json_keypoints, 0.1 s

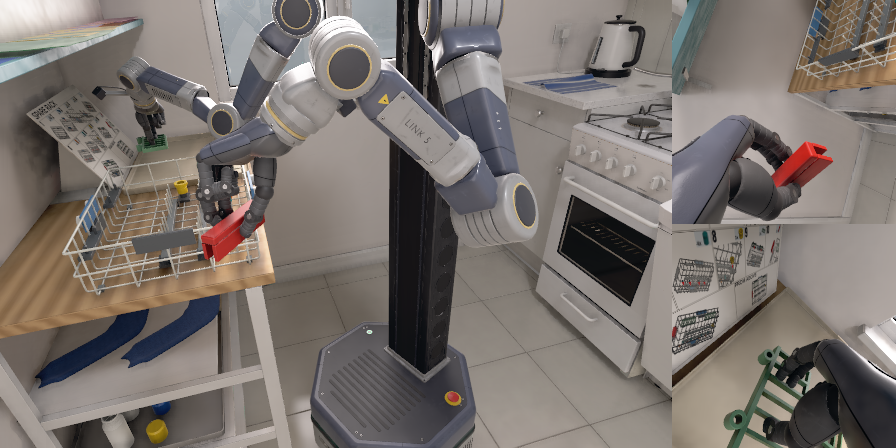R 341 -690 956, -1 0 -100, -29 -96 1, 42, tips 15 19 124, 24 76 125, 6 76 125, -10 42 56, -22 42 51. L 479 189 1080, 35 8 -93, -48 87 -11, 15, tips 16 -30 124, 24 -59 126, 6 -61 125, -10 -43 56, -22 -41 51. Base. Camera 648 627 1328, -52 -69 -50, -78 62 -6
{"right": {"points": [342.3, -689.5, 1075.6, 350.0, -660.2, 955.5, 332.1, -719.4, 955.8], "thumb": [15.3, 18.8, 124.3], "index": [24.1, 75.6, 125.4], "middle": [6.2, 75.8, 124.8], "ring": [-10.1, 42.2, 56.3], "little": [-21.8, 41.9, 51.0]}, "left": {"points": [436.6, 180.0, 1191.5, 470.4, 204.3, 1077.6, 486.9, 174.2, 1081.4], "thumb": [15.6, -30.3, 124.2], "index": [24.0, -59.3, 125.9], "middle": [6.5, -60.6, 125.0], "ring": [-10.0, -42.5, 56.0], "little": [-21.7, -41.5, 51.3]}, "base": [0.0, 0.0, 0.000]}

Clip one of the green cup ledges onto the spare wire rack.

{"right": {"points": [365.0, -654.0, 1085.7, 370.9, -631.8, 965.6, 356.2, -676.5, 965.9], "thumb": [16.3, 33.6, 121.4], "index": [23.4, 68.1, 124.3], "middle": [6.0, 68.8, 123.2], "ring": [-10.6, 41.7, 56.9], "little": [-21.5, 41.9, 50.9]}, "left": {"points": [436.3, 180.3, 1191.6, 473.7, 198.1, 1078.5, 483.3, 180.7, 1080.7], "thumb": [18.2, -51.5, 117.1], "index": [21.4, -45.4, 120.9], "middle": [5.7, -52.2, 121.2], "ring": [-10.2, -42.8, 55.6], "little": [-21.1, -41.0, 51.8]}, "base": [0.1, 0.1, 0.000]}
